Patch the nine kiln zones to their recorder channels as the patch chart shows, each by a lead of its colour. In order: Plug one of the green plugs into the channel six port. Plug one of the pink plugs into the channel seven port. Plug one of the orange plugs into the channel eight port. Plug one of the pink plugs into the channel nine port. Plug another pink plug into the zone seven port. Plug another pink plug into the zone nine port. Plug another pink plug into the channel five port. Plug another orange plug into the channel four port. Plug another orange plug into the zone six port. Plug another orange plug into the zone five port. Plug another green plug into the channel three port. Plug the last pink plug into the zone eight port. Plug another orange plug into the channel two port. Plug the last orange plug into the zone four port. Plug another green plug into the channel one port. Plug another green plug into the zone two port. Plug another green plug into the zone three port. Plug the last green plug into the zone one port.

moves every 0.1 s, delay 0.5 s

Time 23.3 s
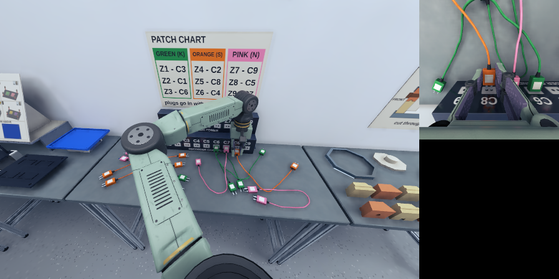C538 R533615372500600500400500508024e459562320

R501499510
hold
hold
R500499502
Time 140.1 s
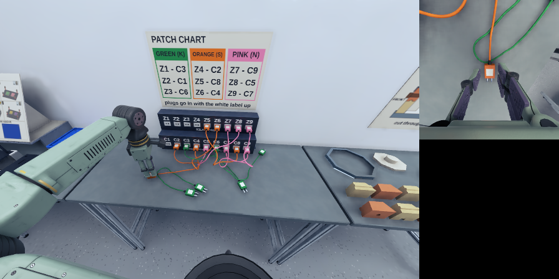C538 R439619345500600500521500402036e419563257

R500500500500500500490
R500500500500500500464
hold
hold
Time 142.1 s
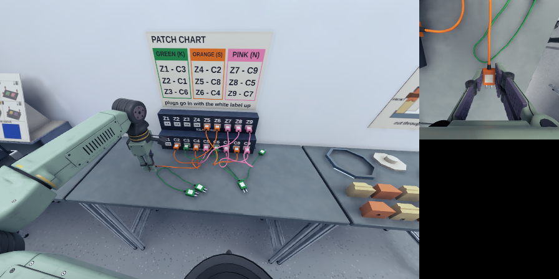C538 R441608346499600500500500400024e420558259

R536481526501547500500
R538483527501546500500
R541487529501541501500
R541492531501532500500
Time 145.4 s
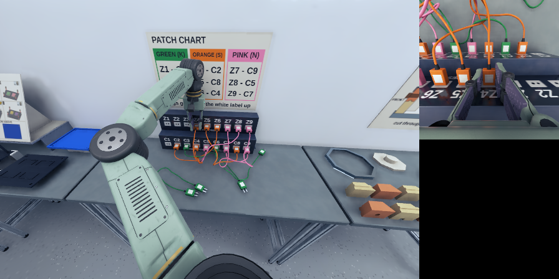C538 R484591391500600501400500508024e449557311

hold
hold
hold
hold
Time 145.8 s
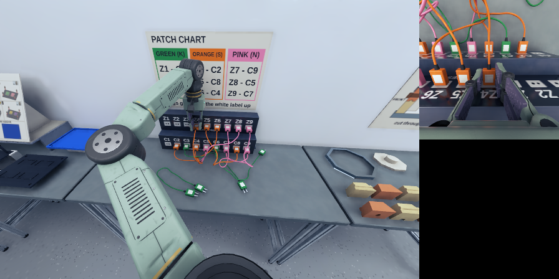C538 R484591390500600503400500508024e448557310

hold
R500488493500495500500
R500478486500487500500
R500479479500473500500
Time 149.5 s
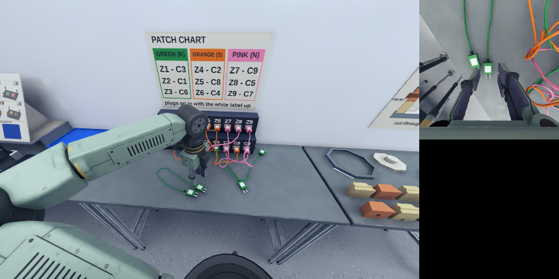C538 R489611331500600501546499589036e424552267

R518520492
R509526495499500500500
R503523498
R501516499
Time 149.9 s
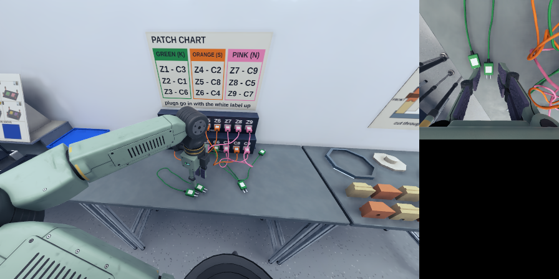C538 R490612330500600500546499589036e424552268

R500507500
hold
R496500502
R492500504
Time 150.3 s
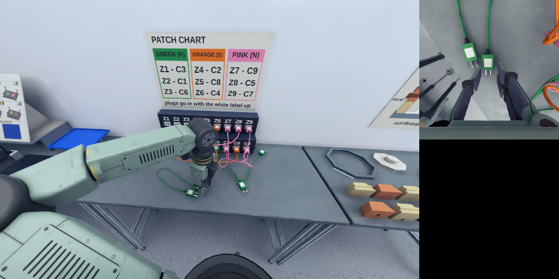C539 R495621328500600499546500589033e425554272

R490500505
R490500505
R491500505
R491500505
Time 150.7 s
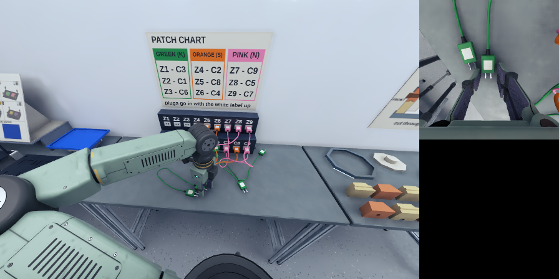C538 R495623328500600500546500589033e424555272

hold
R498500501
hold
hold
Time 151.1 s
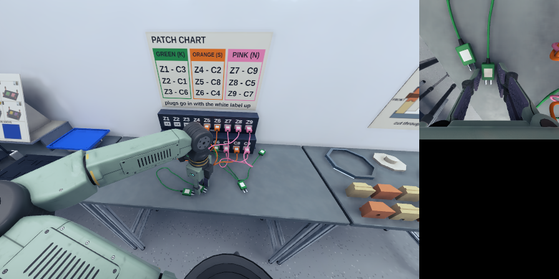C538 R491623330500600500546500589033e423556270

R500500500500500500467
hold
hold
hold
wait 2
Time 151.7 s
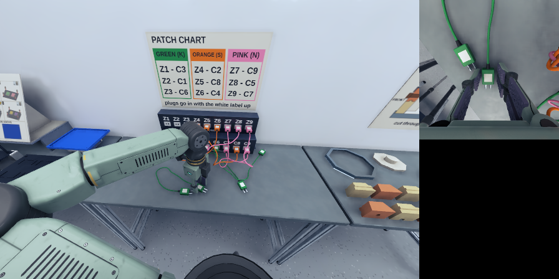C538 R489623331500600500546500589033e423556270

hold
hold
hold
hold
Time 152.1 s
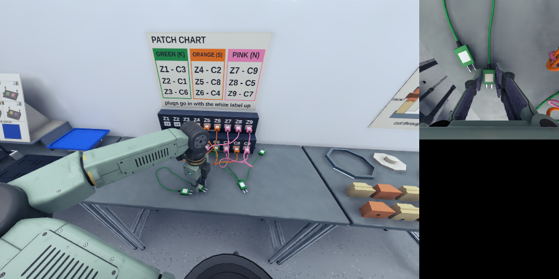C538 R489623331500600500546500589024e423556270

R500487500500501500500
R499473501500505500500
R493465506500518500500e501497498
R487466512500532500500e499505502
R483473516500542500500e498511505
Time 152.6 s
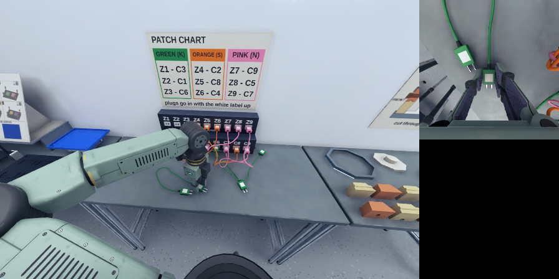C538 R489623331500600500546500589024e423556270

R482481516500547500500e498515508
R482488516500548501500e498515508
R482490517500547501500e501500504
R482490517500547500500e502495502
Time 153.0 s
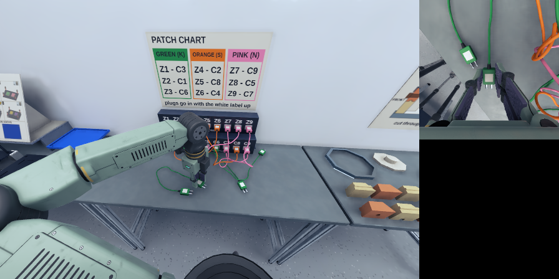C538 R487612332500600500561500579024e423554269

R481490516500548500500e503490500
R481491516500547500500e502495502
R481490516500547501500e503493503
R482490516500547500500e503495504
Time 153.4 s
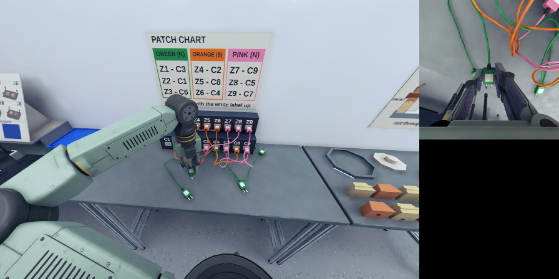C538 R480604339500600500597500525024e423559271

R482490516501548500500e502500506
R482491516501547500500e503496505
R482491516501546501500e504494505
R482490516500547501500e503499507
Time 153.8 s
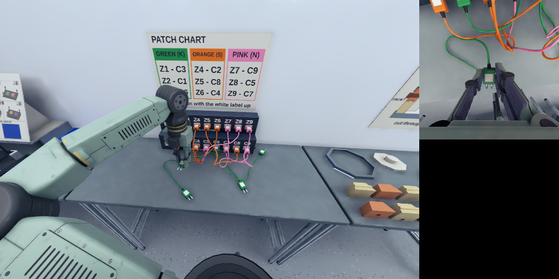C538 R472600346500600499591499459024e424556272

R482490516500548500500e504494506
R482491517500548500500e504494505
R481490517501548501500
R482491516501548501500e503503509
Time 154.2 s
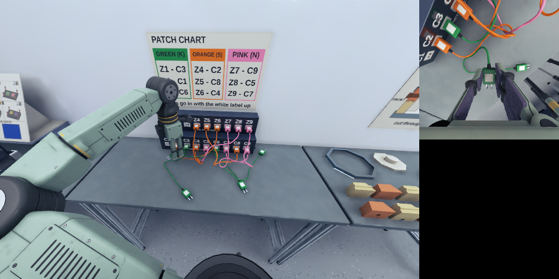C538 R465596352500600499545499411024e425554274

R482491516501547500500e505494507
R481491516500548500500e506494508
R482493516501547501500
R486505516501548501500
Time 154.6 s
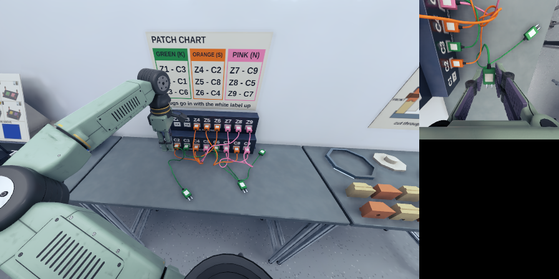C538 R457592359499600500479499402024e427554278

R490519515501546501500
R495533514500539500500
R498542513500529500500
R500546511500516500500
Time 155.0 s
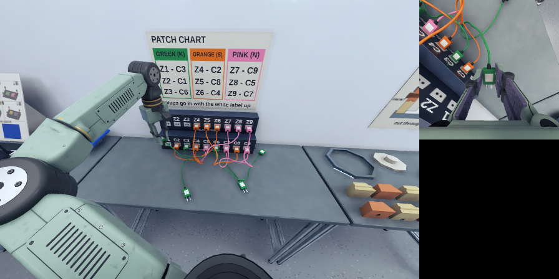C538 R449588366500600501422500437024e429553282

R501541509501506500500
R501532507501504500500
R501520505501506500500
R500510502500505500500
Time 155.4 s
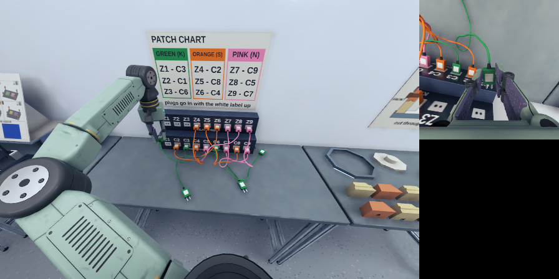C538 R445597372500600501400500493024e428562286

hold
R500500500
hold
hold
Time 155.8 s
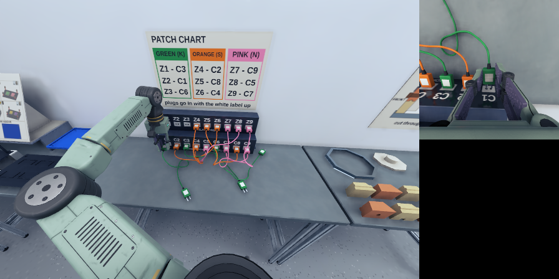C538 R446613375500600502400500505024e427569288

R499499502500500501500
R499499504499500501500
R500500506
R501501507
R501500508
R501500509
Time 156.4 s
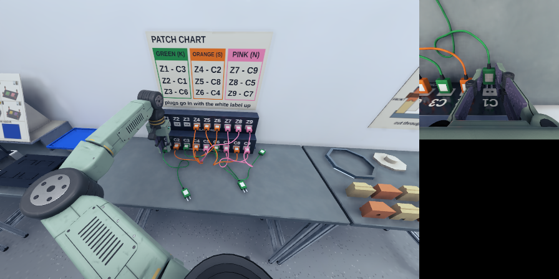C538 R446615376501600501400500508024e428569288

R501500510
R501500512
R501500511
R502501512
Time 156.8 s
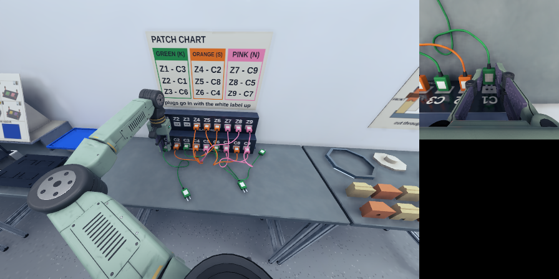C538 R446615378500600500400500508024e429569291

R501501509
R501501508
hold
hold
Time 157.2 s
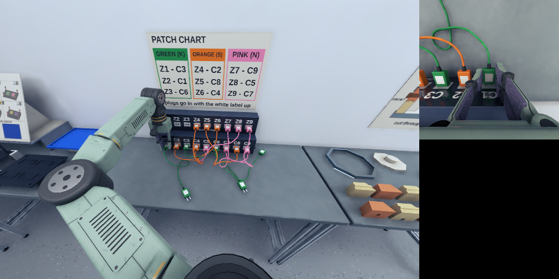C538 R446614382500600499400500508024e432569295

R501501503
R501501499
R501501498
hold
hold
